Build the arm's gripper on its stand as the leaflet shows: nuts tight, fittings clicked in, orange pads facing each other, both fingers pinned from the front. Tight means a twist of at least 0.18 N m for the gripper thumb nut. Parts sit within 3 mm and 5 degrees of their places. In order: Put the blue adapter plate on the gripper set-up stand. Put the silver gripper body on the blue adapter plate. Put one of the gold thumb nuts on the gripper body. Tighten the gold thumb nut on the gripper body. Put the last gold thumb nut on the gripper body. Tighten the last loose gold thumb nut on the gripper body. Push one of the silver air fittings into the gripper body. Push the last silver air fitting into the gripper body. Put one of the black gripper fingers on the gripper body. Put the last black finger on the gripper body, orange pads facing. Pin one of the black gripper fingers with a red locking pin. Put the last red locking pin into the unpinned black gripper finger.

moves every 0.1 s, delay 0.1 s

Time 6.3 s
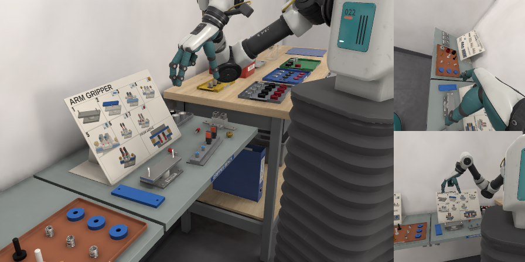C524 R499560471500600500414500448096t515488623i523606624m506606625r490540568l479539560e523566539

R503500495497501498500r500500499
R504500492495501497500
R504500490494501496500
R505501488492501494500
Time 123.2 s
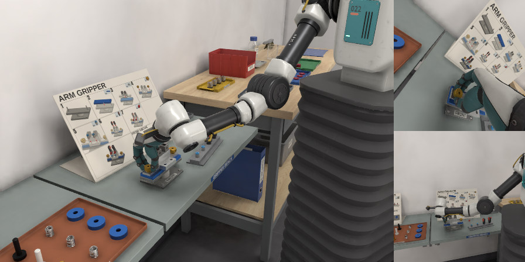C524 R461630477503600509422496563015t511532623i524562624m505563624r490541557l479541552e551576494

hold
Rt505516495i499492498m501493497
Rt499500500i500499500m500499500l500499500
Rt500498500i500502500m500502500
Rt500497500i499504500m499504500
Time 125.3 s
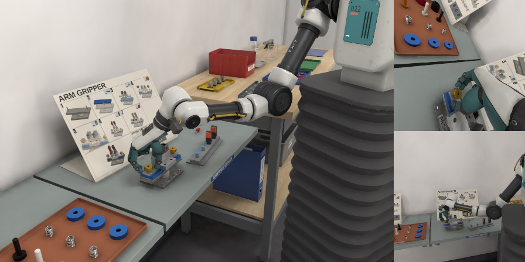C524 R461630478502599511402504481034t515523625i524571625m507571626r490540565l478539559e557586508

hold
Rt500508500i500494501m500492500
R501499500501500500500t500512500i500489501m500488500
Rt500506500i500489500m500494500
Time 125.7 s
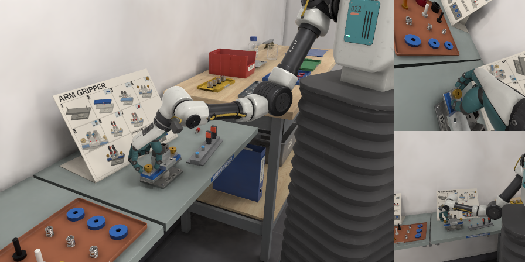C524 R461630478502599510402504481030t515524625i524570625m507569626r490540565l478539559e557586508

Rt500500499
Rt501515495i499494497m499493496r500501499l501500499
R502498500500503501500t503525491i498490496m499488494r500500497l501500497
R502498500500516502500t503527491i498489496m499488495
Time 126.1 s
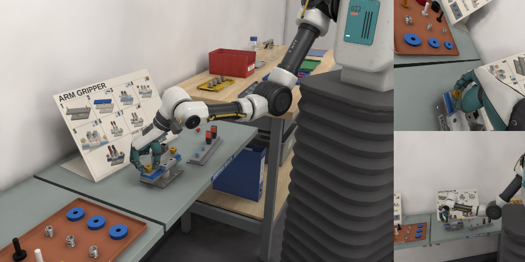C524 R461630478502599511402504481019t515529624i524562626m506563626r490540565l479539559e557586508

R501497500501530503500r500500497l501500497
R500497500501538504500i497488496m500488495r500500497
R500497500502540505500t506527489i497486495m500486494l500500498
R500497501502540505500t508530487i497485494m500485493r500501497l500500498
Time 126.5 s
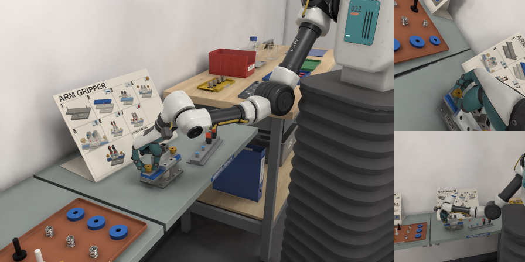C524 R461630478503599510401502510016t512532624i525562626m506562625r490540562l479539556e557584502

R501497501501537504500t510532486i497484494m499483492l500501498
R501497500500524503500m499484492r500501497l500501498
Rt513530487i496486494r500501498l500501498
Rt514529488i496487495m499485493l500501498
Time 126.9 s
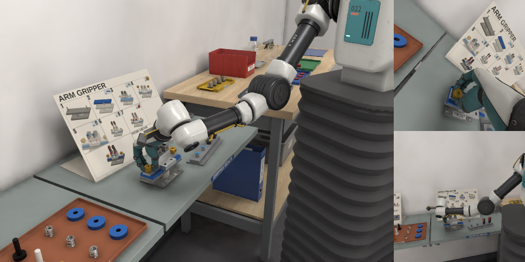C524 R461630478502599510421495561014t508532623i525560625m507562625r490541558l478540553e551576495

Rt515528489i497488495m498486493r500501499
Rt515527490i497489496m498486494r500501499l500501499
Rt515526490m498487494r500501499
Rt512520494i498491497m499490496
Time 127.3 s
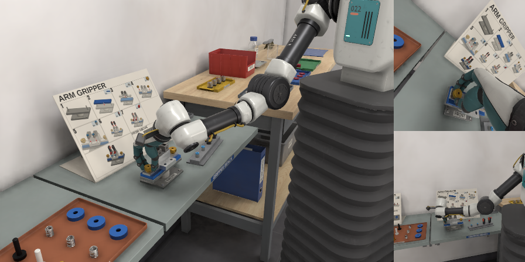C524 R461630478502599510422495562015t509532624i524561625m506562625r490542556l478542551e551576495

Rt503507499i500496499m500497499
Rt499499500i501500500m501501500r500499501
Rt499498500i500503500m501504500
Rt500496500i500505500m500505500
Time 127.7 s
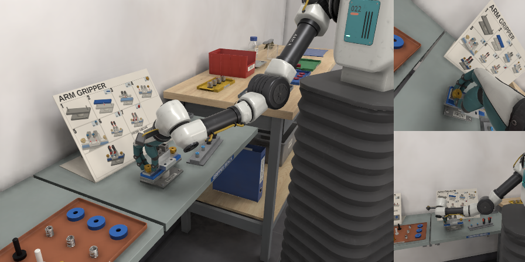C524 R461630478502599510422495562018t509530624i524562625m506562626r490542556l478542551e551576495

Rt504491500i500510500m500509500r500500503l501498503
Rt506492500i500507500m500506500r500499504l501497505
Rt505497500r499501505l500499503
Rr500499505l501498503
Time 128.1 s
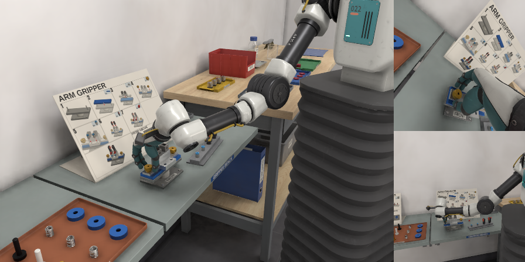C524 R461630478502599510422495562034t512522624i524571625m506571625r490541559l479540554e551576495

Ri499500500r500499504l501499503
Rr500499503
R501498500500497500500r500500502
R501498500500490499500l500500501
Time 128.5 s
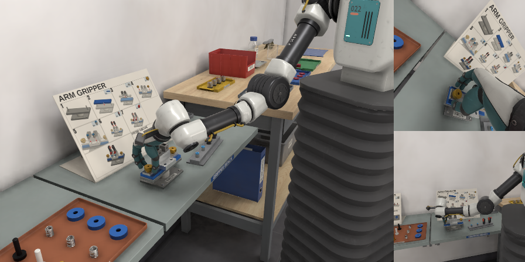C524 R461630478502599510422495562035t514522624i524571625m506571625r490540565l479538558e551576495

R502499500500474497500l500500501
R502498500499459496500
R502498500499452495500l500501501
R501497500499451495500
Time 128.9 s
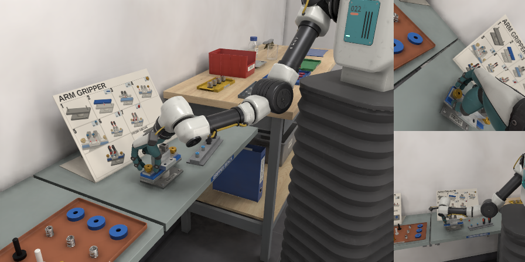C524 R461630478503599511408498540034t514522624i523571625m506571625r490540566l479538559e556582500

R500498500499462497500
R500498500499483499500
R501498499
hold
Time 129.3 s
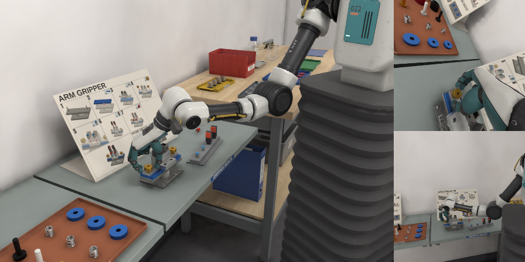C524 R461630478502599511402504481034t514522624i523571625m506571625r490540566l479539559e557586508

hold
hold
Rt501507500i500494500m500493500
R502499500499499500500t501512500i500489500m500488500
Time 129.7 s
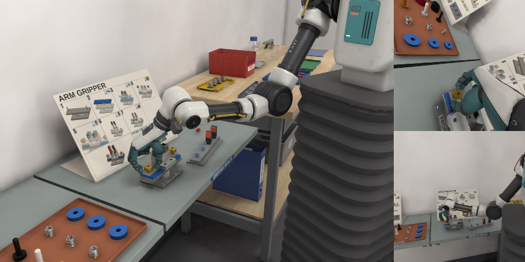C524 R461629478502599511402504481034t514522624i523571625m506571625r490540566l479539559e557586508

Rt500511500i500489500m500489500
R501498499500500500500t501507498i500498499m500498498r500500499l500500499
Rt502519493i499494497m499493495r500500497l500500498
R501498499500503501500t504531487i498488495m499488493l501500497
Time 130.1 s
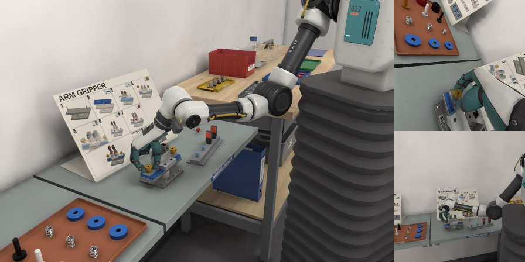C524 R461630478502599510402504481020t515529625i524563625m507563625r490540565l479539559e557586508

R501498499500516502500t504531486i498487495m499487493r500500497
R500497499501531503500t504533486i498484494m499484493r500500497l501501498
R500497500501538504500r500500497l500500498
R500497500502539505500t505528489i497488496r500500497l500500498
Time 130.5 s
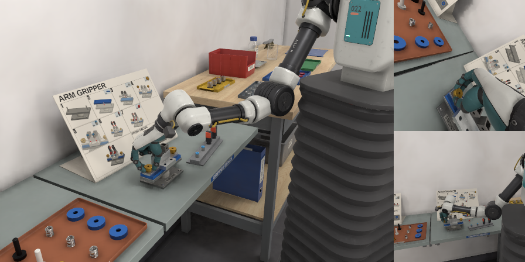C524 R461630477503599510401502510016t513532623i524561624m506564625r490540561l479540556e558585504

R501497501502540505500t508532486i497489496m500481492r500500497l500500498
R501497501501537504500t510531486i497488496m500482492l500501498
R501497502501525503500t513531487r500501498l500501498
Rt515531487m498481491l500501498
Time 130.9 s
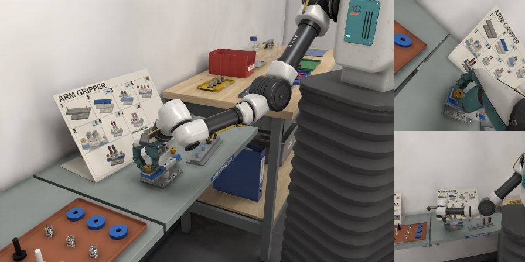C524 R461630477502599510420496559014t507533623i525559624m506564625r490540558l479540553e553578496

R502497502500502500500
Rt517530487r499501499l500501499
hold
Rt517529488i496490496m501483492r500501499
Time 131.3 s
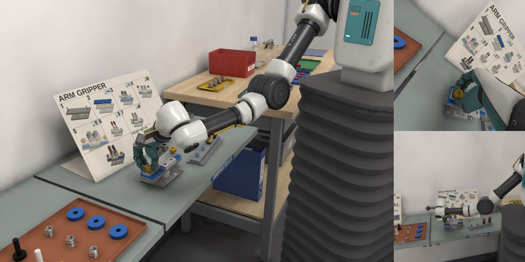C524 R461630477502599510422495562014t508533623i525559624m505563625r490541557l478541551e551576494

Rt513522492i497492497m501488494
Rt504508498i499497499m500495498
Rt499499500i501500500m499501500r500499500
Rt499497500i500503500m499503500
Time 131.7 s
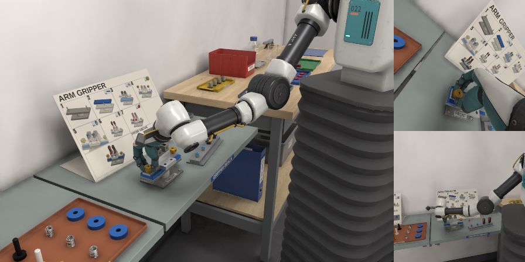C524 R461630477502599510422495562016t509531623i525560625m505564625r490542556l478542551e551576494

Rt500496500i500505500m499505500
Rt503491500i500510500m500507500r500498502l500498504
Rt506492500i499509500m501504500r500499506l500499503
Rt505496501i498505501r500500505l501498505
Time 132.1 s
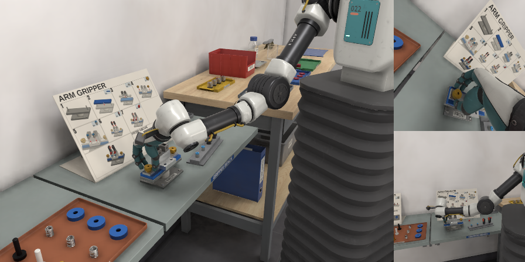C524 R461630478502599510422495563031t510524624i526568625m505570625r490540558l478540553e551576495

R501498499500499500500r500500503l500500503
R502498499500496500500t501501500r500501504l500500503
R502499500500490499500t501501500l500500502
R502499500499475497500m501500500r500500503
